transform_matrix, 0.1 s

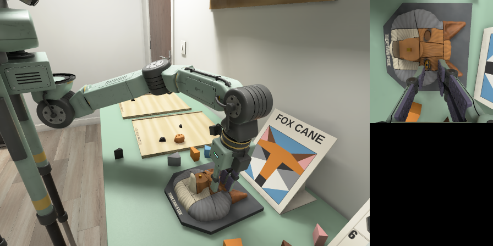R 527 -495 929, 3 19 -98, 99 -13 0, 25. Base. Camera 216 -781 1311, 50 74 -45, 83 -55 2
matrix: 0.130 0.991 0.031 0.527 0.972 -0.133 0.193 -0.495 0.195 0.005 -0.981 0.929; gripper: 0.025
base: 0.000 0.000 0.000

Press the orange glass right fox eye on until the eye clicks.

matrix: 0.133 0.991 0.011 0.528 0.989 -0.133 0.066 -0.497 0.067 0.002 -0.998 0.926; gripper: 0.029
